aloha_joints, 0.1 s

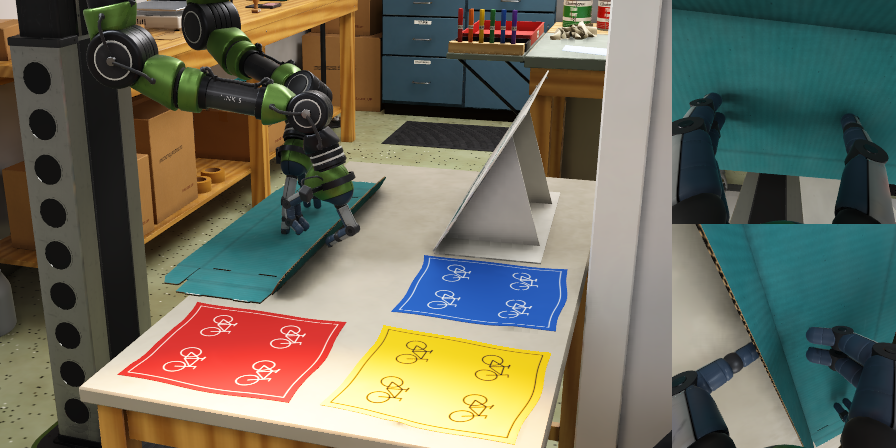R joints -10 2 79 -9 -59 -158, 462 -154 27, -29 5 -96, -94 15 29, 43, tips 0 -31 129, 12 29 130, -12 29 130. L joints -30 -4 82 37 -63 107, 378 -15 22, 0 3 -100, 0 -100 -3, 126, tips 0 75 146, 12 -74 146, -12 -74 146. Torso joints 785. Base. Camera 1026 -1644 621, -31 89 -34, 95 33 -1
[-0.522, -0.063, 1.439, 0.650, -1.097, 1.872, 1.00, 0.000, 0.075, 0.146, 0.012, -0.074, 0.146, -0.012, -0.074, 0.146, -0.177, 0.038, 1.371, -0.154, -1.030, -2.749, 0.34, 0.000, -0.031, 0.129, 0.012, 0.029, 0.130, -0.012, 0.029, 0.130, 0.785, 0.000, 0.000, 0.000]

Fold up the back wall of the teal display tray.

[-0.521, -0.057, 1.410, 0.658, -1.079, 1.855, 1.00, 0.000, 0.074, 0.146, 0.012, -0.073, 0.147, -0.012, -0.074, 0.146, -0.176, 0.039, 1.368, -0.154, -1.029, -2.749, 0.34, 0.000, -0.031, 0.129, 0.012, 0.030, 0.130, -0.012, 0.030, 0.130, 0.785, 0.000, 0.000, 0.000]
